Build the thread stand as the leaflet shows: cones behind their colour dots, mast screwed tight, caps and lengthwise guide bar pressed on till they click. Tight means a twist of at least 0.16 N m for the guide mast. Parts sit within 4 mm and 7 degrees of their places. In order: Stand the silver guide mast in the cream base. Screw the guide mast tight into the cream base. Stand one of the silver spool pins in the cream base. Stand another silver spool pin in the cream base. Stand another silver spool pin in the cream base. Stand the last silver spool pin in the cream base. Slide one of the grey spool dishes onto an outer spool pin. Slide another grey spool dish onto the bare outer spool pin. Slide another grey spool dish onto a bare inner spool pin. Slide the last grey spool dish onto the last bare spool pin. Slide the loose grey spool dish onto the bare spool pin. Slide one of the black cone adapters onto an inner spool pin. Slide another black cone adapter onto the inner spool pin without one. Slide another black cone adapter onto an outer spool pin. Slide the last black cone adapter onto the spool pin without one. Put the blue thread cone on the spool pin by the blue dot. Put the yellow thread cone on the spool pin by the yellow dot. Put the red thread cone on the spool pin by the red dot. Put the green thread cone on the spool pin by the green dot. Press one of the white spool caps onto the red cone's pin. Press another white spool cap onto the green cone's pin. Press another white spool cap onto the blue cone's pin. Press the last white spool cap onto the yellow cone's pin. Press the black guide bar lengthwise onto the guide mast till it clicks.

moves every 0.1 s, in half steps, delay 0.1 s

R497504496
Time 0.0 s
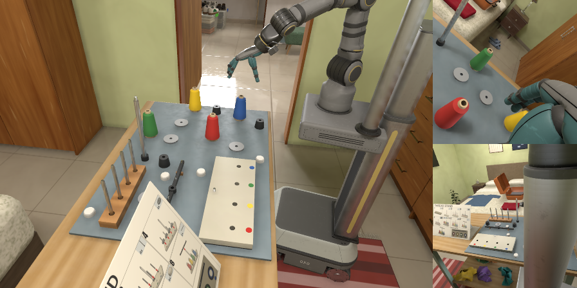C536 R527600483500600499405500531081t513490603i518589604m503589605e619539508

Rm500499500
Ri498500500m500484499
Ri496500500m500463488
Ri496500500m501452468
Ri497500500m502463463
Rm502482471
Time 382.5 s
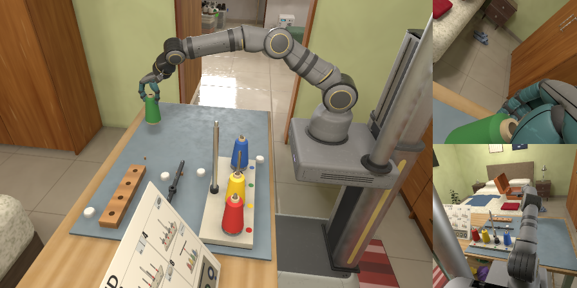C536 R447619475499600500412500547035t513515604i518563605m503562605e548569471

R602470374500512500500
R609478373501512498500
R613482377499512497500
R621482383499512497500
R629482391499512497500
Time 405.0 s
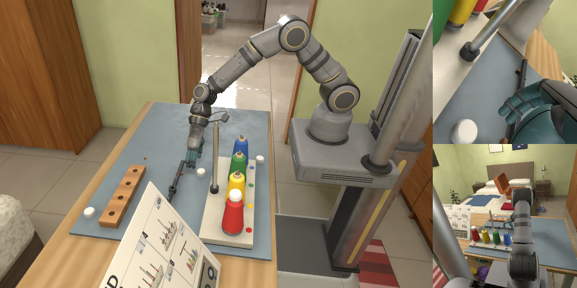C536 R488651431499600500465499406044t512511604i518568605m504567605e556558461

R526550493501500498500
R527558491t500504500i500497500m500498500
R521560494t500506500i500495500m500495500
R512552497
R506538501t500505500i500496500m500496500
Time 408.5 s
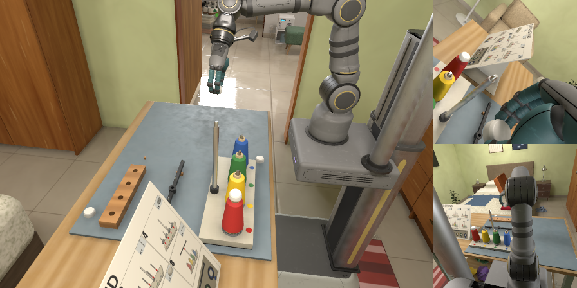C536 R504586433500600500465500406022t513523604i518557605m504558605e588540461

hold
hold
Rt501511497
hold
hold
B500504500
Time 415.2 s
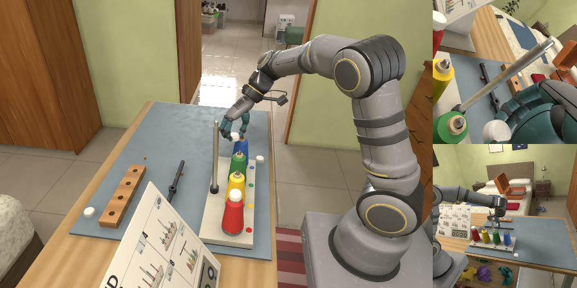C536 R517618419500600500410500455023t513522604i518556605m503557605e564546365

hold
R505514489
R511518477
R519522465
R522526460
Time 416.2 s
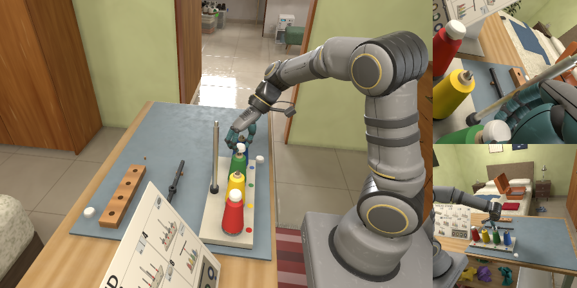C536 R521622412500600500410500455023t513522604i518556605m503557605e569543361

R500532500
R500530500
R497528501
R497524501
hold
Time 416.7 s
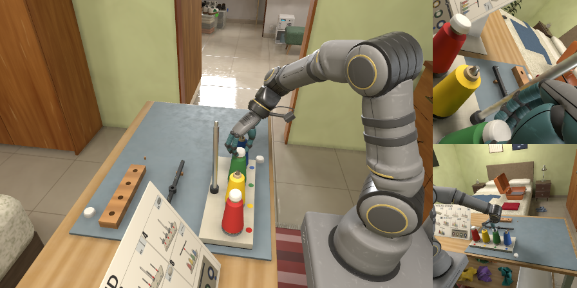C536 R521626411500600500411500455022t513522604i518556605m503557605e568543362

Rt502513497
R500516500t502514496i499493498m500495498
Rt502516496i499492498m500494498
hold
Rt501512497i499494498m501495499
Rt500504500i500498500m500498500
R499514502t500499500i500501500m500501500
Rt500499500m500501500
Rt500498500i500502500m500502500
Rt500498500i500502500m500503500
R498512499t500494500i500506500m500506500
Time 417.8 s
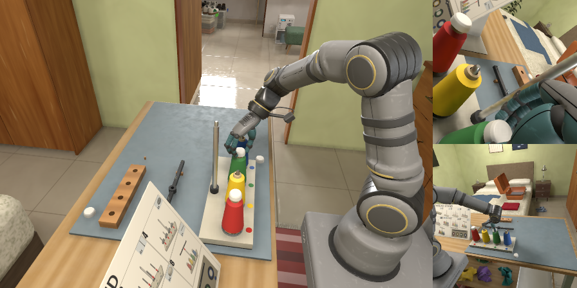C536 R521626411500600500411500455027t513520605i518558605m503559605e568544362

Rt500493500i500507500m500507500
Rm500504500
Rt500497500
R499504502
R499490502
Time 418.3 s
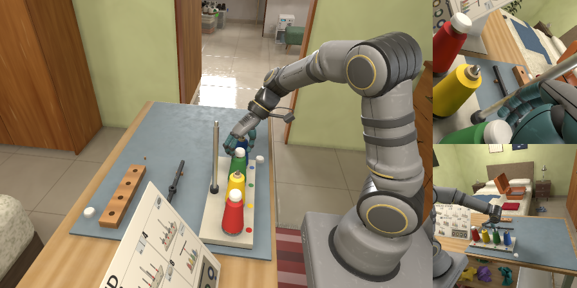C536 R521626411500600500410500455040t512513605i518565605m503566605e568544362

R503474508500502500500t500498500i500502501m500502501
R513462524500508500500
R527460549500516500500m501502500
R546466580500524500500
R560480605498530499500
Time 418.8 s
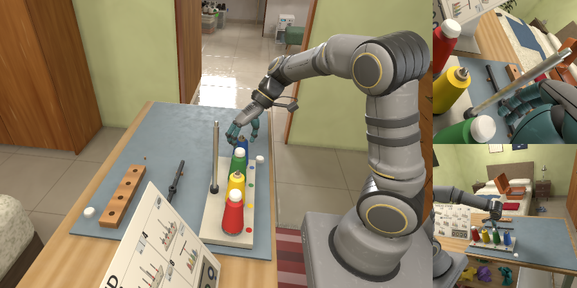C536 R524618416500600500408500460044t512511605i518567606m503567605e570543361

R569494623498532499500
R572512631501534498500
R574534632501534498500
R569562623501534498500
R558596604500534500500
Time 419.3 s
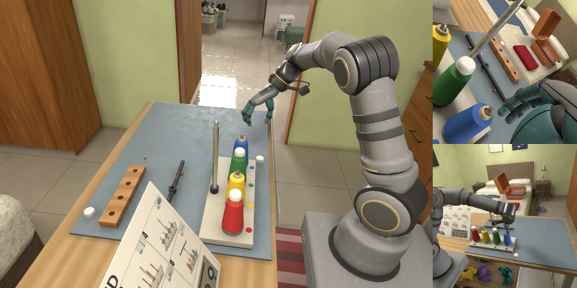C536 R537617440500600499402500481044t512511605i518567606m504568605e567548372

R544622579502534501500
R527640549502534501500e482548551
R515642528503532499500
R505630512503528499500
R503610504503522499500
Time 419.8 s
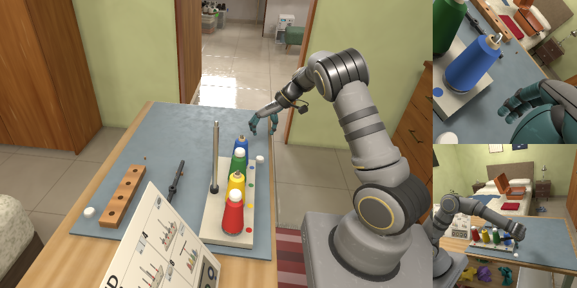C536 R544639453500600499400500503044t512511605i518567606m504568605e564558385

R500586500501518498500
R501564498
R499542497500506500500
hold
hold
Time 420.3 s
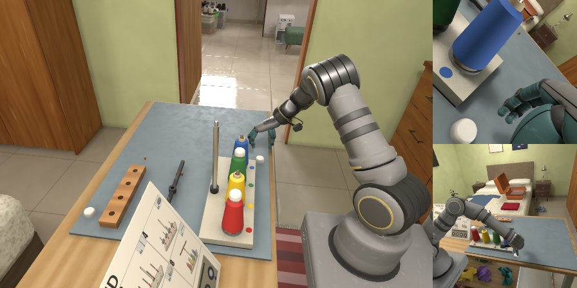C536 R545651453500600500401500513044t512511605i518567606m504568605e562562388

hold
hold
R497522492
R495534482
R495548473
R494558471t500503500i500497500m500497500
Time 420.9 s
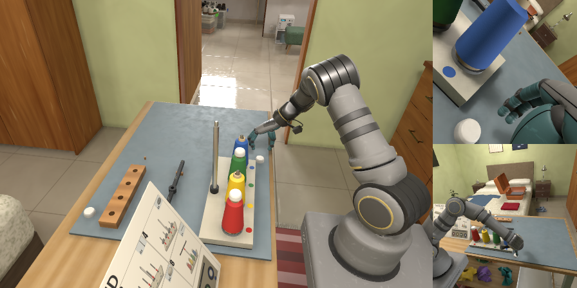C536 R545653452500600500401500513044t512511605i518567606m504568605e562562388

R495558478t500506500i500494500m500495500
R497552488
R498538495t500505500i500494500m500495500
Rt500504500i500493500m500495500
Rt500504500i500493500m499495500
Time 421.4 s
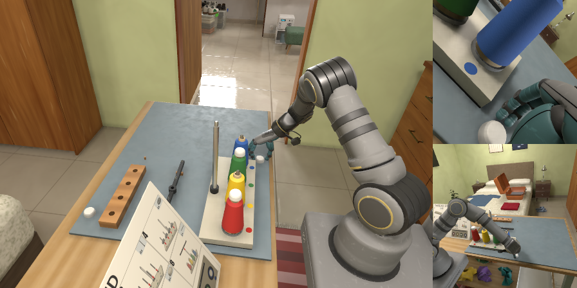C536 R544661448500600500401500513033t513516605i518562606m504563605e561564390

Rt500505500i500493500m499495500
Rt500500499i500497499m500495500
Rm500495500
Rm500495500
Rt501507499i499495499m500500499
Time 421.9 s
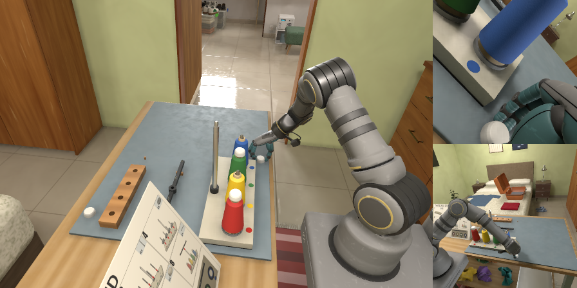C536 R544661448500600500401500513026t512517604i518556606m503556605e561564390

Rt501514498i499492498m500500499
Rt501518497i499490498m500498499
Ri500490497
Rt501514497i500489497m500495499
R498508499m501495498
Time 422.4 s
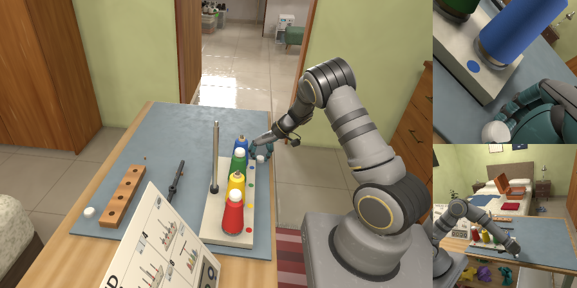C536 R544661448500600500401500513023t512521604i518555606m503556605e561564390

R498494499
R495476497
R485452495
R471430490
R454408484t502515496m500495498
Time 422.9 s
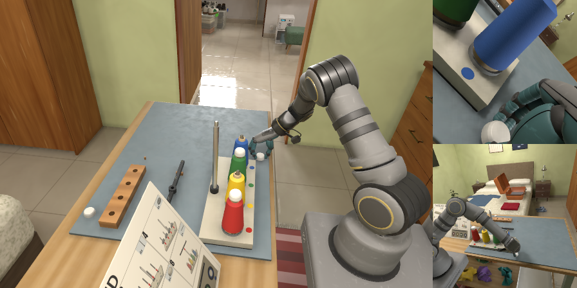C536 R543657448500600500401500513022t512520604i519554606m504556605e561562388

R443390479500502500500i499489497
R436382476e503446426
R434382475t502516496i499488496
R440396477500500500500
R449412482
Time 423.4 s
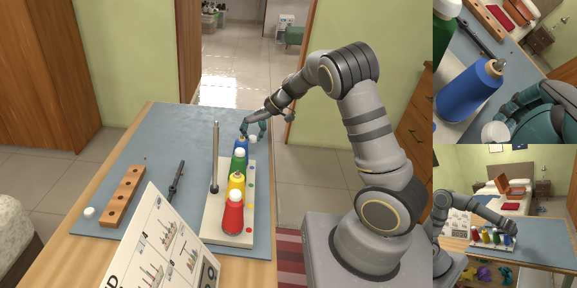C536 R533634444500600500401500514022t513520604i519554606m504556605e562551375

R462436486
R471458490
R483480494
hold
hold
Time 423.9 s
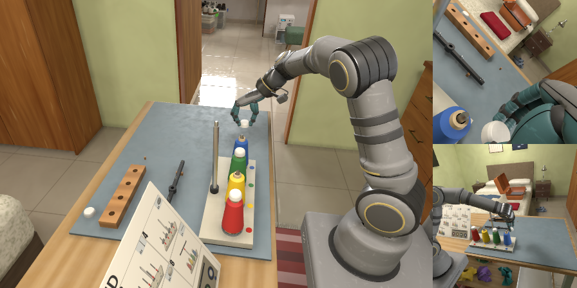C536 R525620441500600500401500514022t513520605i519554605m504556605e564547368

hold
hold
R497514488
R494518475
R492520461
R491522455
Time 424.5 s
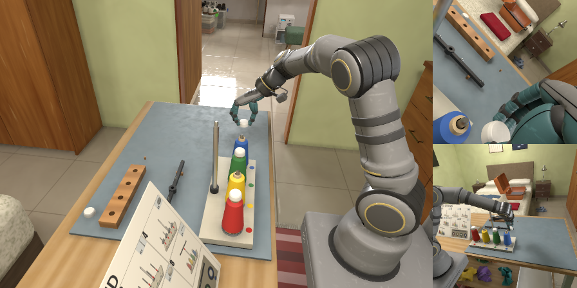C536 R525619440500600500401500514022t513520605i519554605m504556605e565547367

R491526460
R493530470
R495530482
R497532492
R499532497
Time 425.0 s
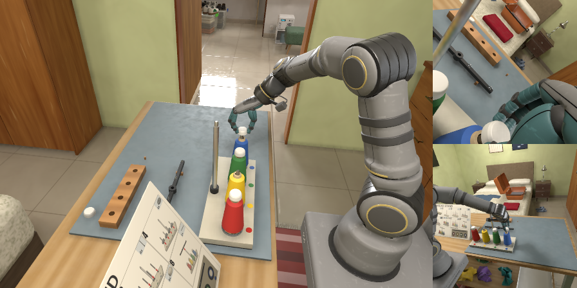C536 R523622433500600500401500514022t513520605i519554605m504556605e567544363

R498532499
R500530500
R500528500
hold
hold
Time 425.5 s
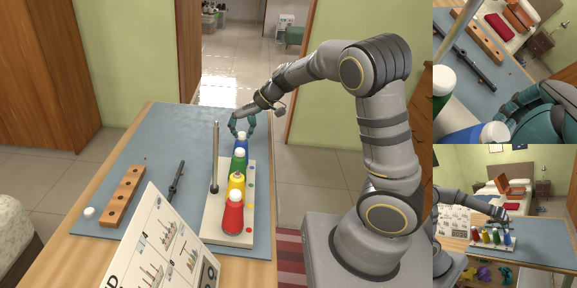C536 R523626432500600500401500513022t513520605i519554605m504556605e566545364

R499518502
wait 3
R500516500t501509498i499495498m500497499
R500514500t499500500i500499500m500499500
Rt500499500i500501500m500501500
Rt500499500i500501500m500502500
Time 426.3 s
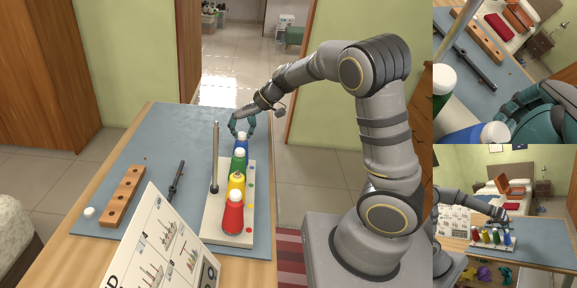C536 R523626432500600500401500513024t512519605i519555605m503556605e566545364

Rt500499500i500502500m500503500
Rt500498500i500503500m500503500
Rt501492500i500511500m500508500
Rt501494500
Rt500497500i499507500
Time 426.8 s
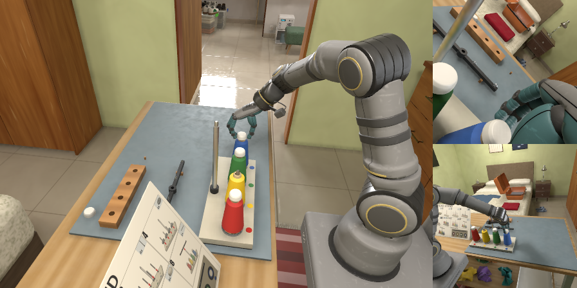C536 R523626432500600500401500513035t513514605i519562606m503562605e566545364

hold
hold
R498502499
R498492499t500499500i500502500m500502501
R500488500
R500490500m500502500
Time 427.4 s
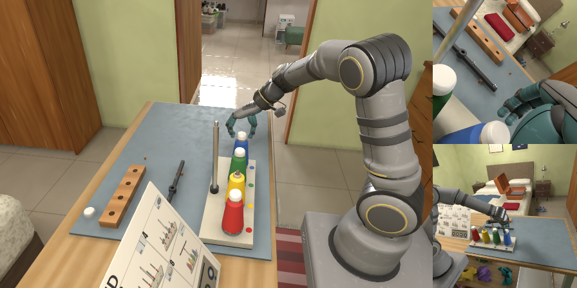C536 R523625432500600500401500514041t512512605i518566605m503566605e566545364

R499498502t500499500
hold
R497508501
hold
hold
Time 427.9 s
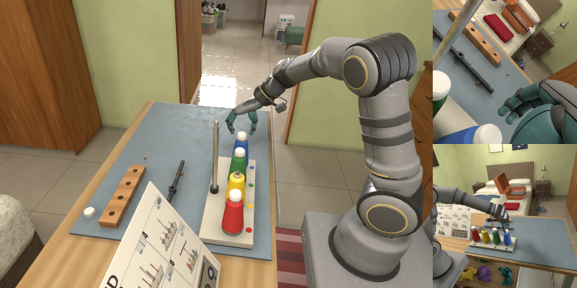C536 R523622433500600500401500514044t512511605i518568605m503568605e567544363

Rt500499500i499501500
Rt500495501i499506501m500492497
Rt500487500i497514500m501476483
Rt500482499i496518499m501470466
Rt500483498i496515498m501478463
Rm500491477
Ri499503499m501498491
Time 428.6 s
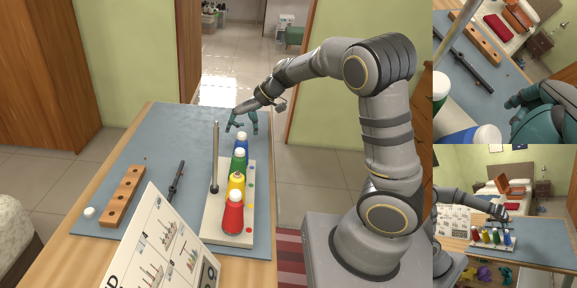C536 R523622432500600500401500514055t512495605i514586605m504538575e567544363

Rm501500495
hold
R495504497500502500500t501505501i500494501
R487490494497506501500t501510501i500488501
R467480486496510500500t500513501
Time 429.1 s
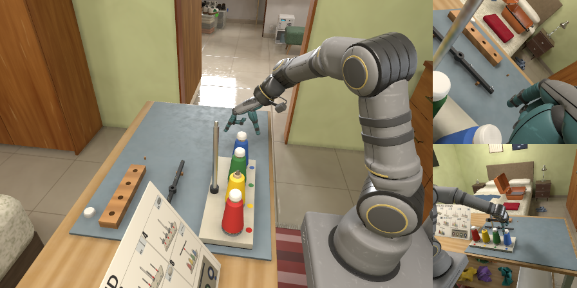C536 R523622432500600500401500514059t512491604i513588604m505537563e567544363

R441476476493514501500t500513500i500488500
R409482462490518502500t500512500i500494500
R383490452488522503500t500505500i500494500
R363498444485526504500i500498500
R352504439484530506500t500505500i500494500m500500499
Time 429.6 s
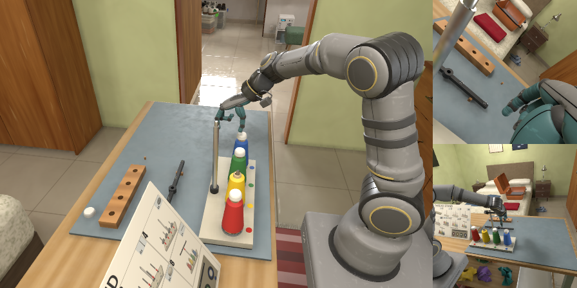C536 R511616427499600495403500523034t513508605i513572605m505537562e567543359

R345508435483530507500t500501500i500497500m499500500
R345510434485532508500t500501500i500497500e438522476
R345512434485530508500t500507499i500491499m500500499e431530473
R344512433485530508500t500502500i500498500m501500500
R345512434487530509500t500501500i500502500
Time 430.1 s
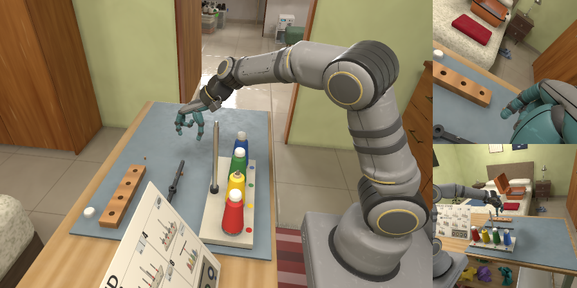C536 R481615415494599485409501542028t513511605i513566605m505537562e556547356

R348512433486530511500m500500501
R357514437488530512500t500498500
R372514444488526510500
R392514452491522509500
R416512463492518507500
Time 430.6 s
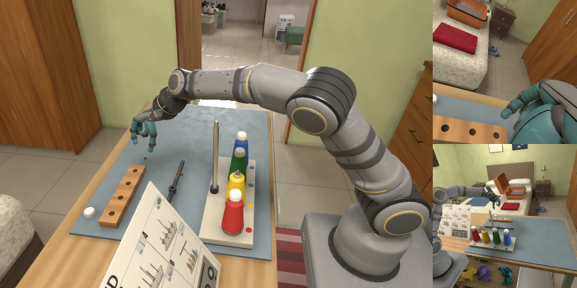C536 R452615402484596478420501560028t513511604i513568605m505537562e542556351

R442512474
hold
R485512495
hold
hold
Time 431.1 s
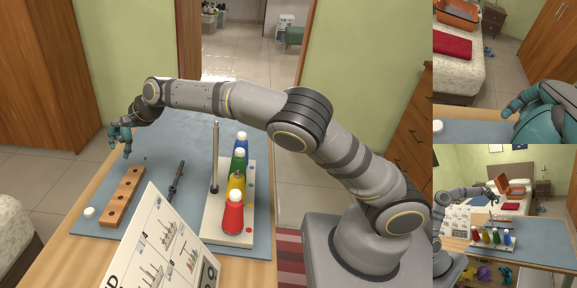C536 R440615397480595476425501566029t513511604i513568605m505537562e535563349

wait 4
R501510503
hold
hold
R502514501500502500500
R498526499501504498500
R494546499501508494500e490512502
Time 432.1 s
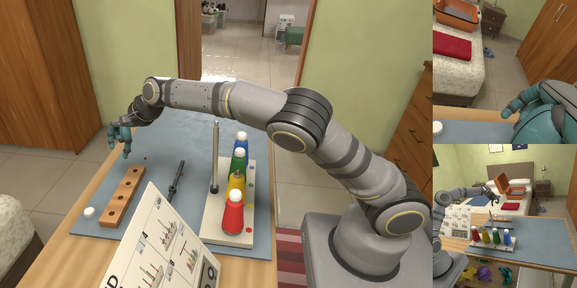C536 R440616397479595476425500566029t513511604i513568605m505537562e535563349

R485572495500514491500e483524507
R477596493501518489500e477534515
R469612491502524492500e472546520
R460620487502526496500e469554523
R451620483500526504500e469560527
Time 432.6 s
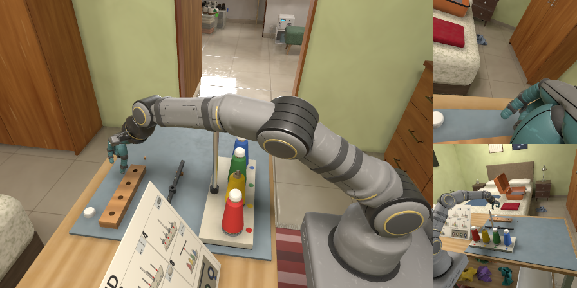C536 R436630396483596479433504574029t513511604i513568605m505537562e532568351

R443612476497524514500e473562529
R440598473494522522500e477562529
R441582471490520526500e482558529
R446564474487516527500e485552526
R453550477487512527500e489542522
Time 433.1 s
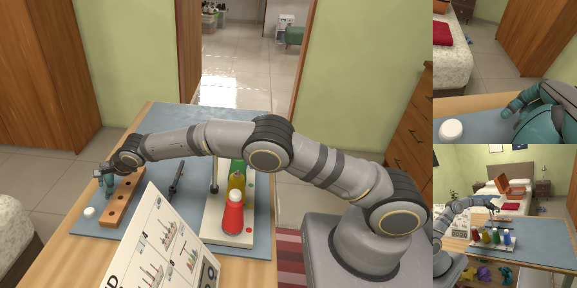C536 R425648391470593479445501583029t513511604i513568605m505537562e527580356

R466536483489508522500e494530517
R479526488493506514500
hold
hold
hold
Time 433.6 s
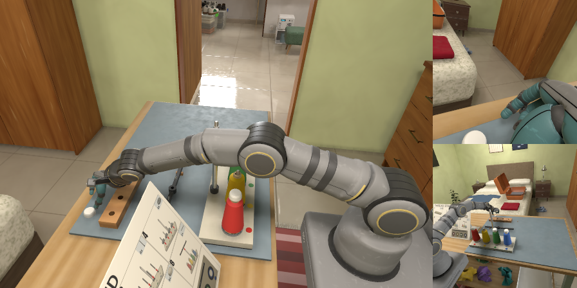C536 R419652388459588476449500586029t513511604i513568605m505537562e525586359

hold
hold
R493522496
R484532492
R479548488
R478558485t500503500i500497500
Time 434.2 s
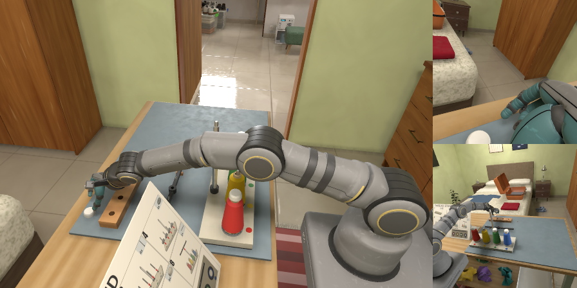C536 R418653387459588476449500586029t513511604i513568605m505537562e524588359

R484558488497500501500t500506500i500495500
R490552493
R496538498t500505500i500495500
R499526502500500500500t500504500i500496500
Rt500504500i500496500
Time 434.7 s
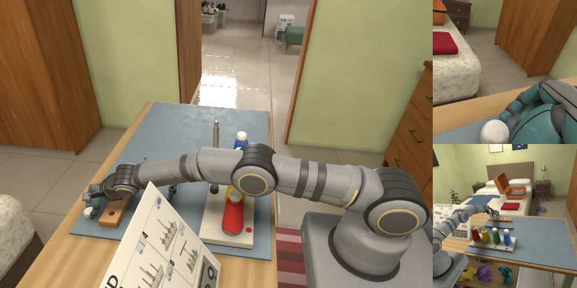C536 R415661385459588475449500586020t513517604i513562605m505537562e523598358

Rt500504500i500496500
Rt500504500i500496500
Rt500504500i500496500
Rt500503499
Rt501509498i501491498m500500498
Rt501515496i502485496m500500497
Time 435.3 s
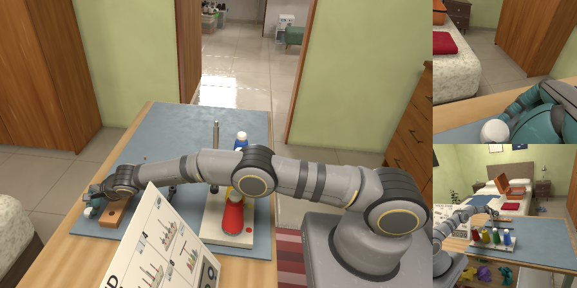C536 R415662385459588475449500586015t513520605i513559606m505537562e523599359

Rt501515496
Rt501517495i502484495m500500497
Rm500500497
R500508500
R500492500t501516496m500500497
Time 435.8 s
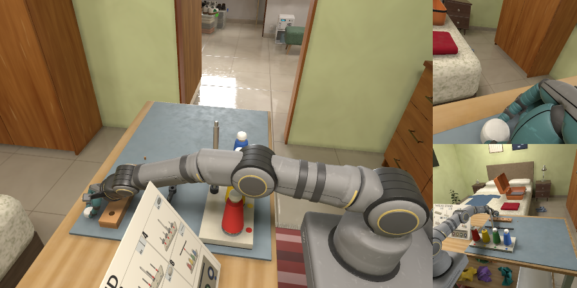C536 R415662385459588475449500586013t513522604i513557605m505537558e523599359

R500472500500498500500
R502442501500496500500
R502416501500494500500m500500498
R502388501500492500500
R500368500500490500500
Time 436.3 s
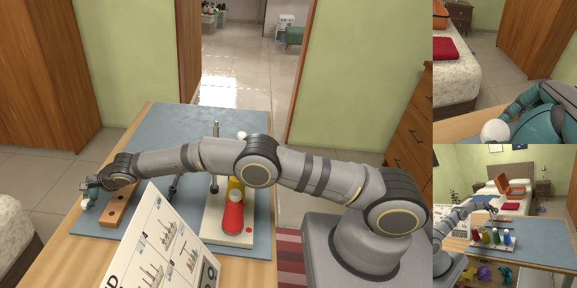C536 R415651385459588475447500585013t513522604i513557605m505537555e523593359

R502354501500488500500m500501498
R504346500500488500500
R515344496500486500500
R530350488498486499500
R560370473498488499500
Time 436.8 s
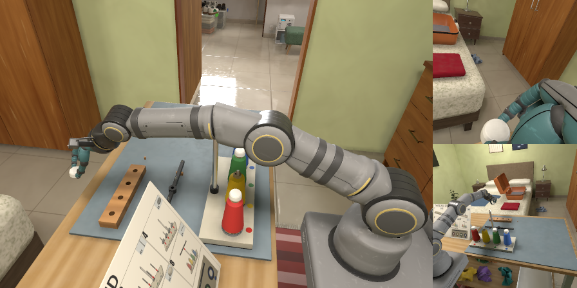C536 R416620385461588472441500581013t513522604i513557605m505538552e528580361

R590396461500488500500
R621434448500488500500
R642466440500488500500
R652492434499488497500
R657506434499488497500
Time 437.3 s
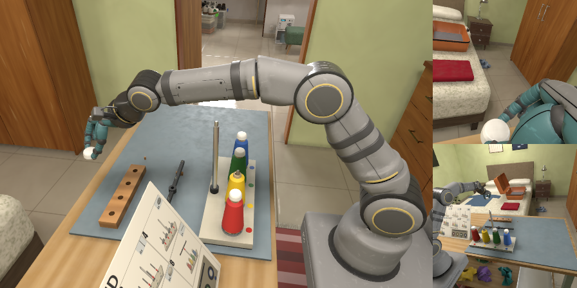C536 R435601376463587469435499576013t512522604i513557605m505538552e545555359

R660512440499488497500
R664514451499488497500
R666516474499488497500
R665516498499488497500t503516495
R661516530499488497500
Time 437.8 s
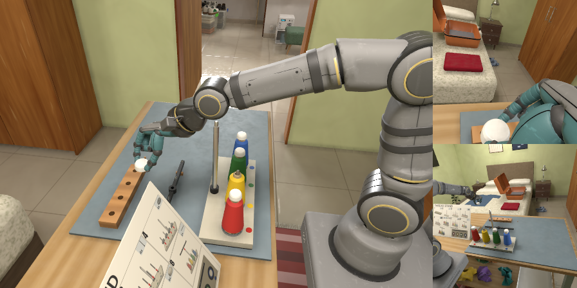C536 R467600366466587466429500570013t512522604i513557605m505538552e574540349

R655514556501488498500
R647514578500486500500
R640512592498486499500
R635516601498486499500
R632520604498488499500
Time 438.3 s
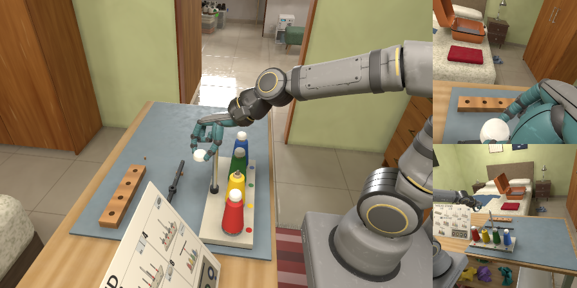C536 R497601378469588463423500564013t514522604i513557605m505538552e594539339

R627540600500488500500
R615560592500488500500
R591582573501490498500
R565596554499492497500
R537592534499494497500
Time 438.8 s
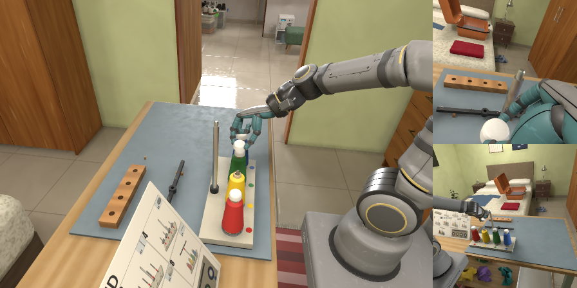C536 R520608396472588461418500557013t514522604i513557605m505538552e596539341

R520580519501494498500
R507556508t500516496
R503536504
hold
hold
